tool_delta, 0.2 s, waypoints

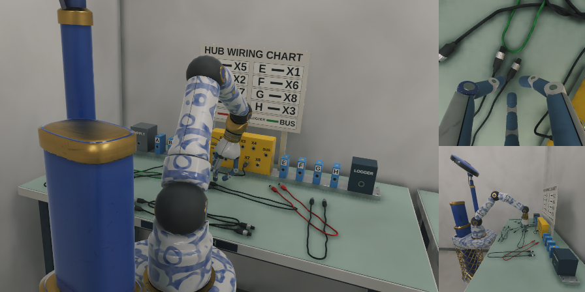R 27 502 1212, -24 97 11, 46 1 89, 27, tips 0 -21 146, 18 11 146, -18 11 146. Base. Camera 545, 2 31 95, 100 -6 0

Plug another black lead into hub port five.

R504501520500500500499t500500499i499500500m500500500
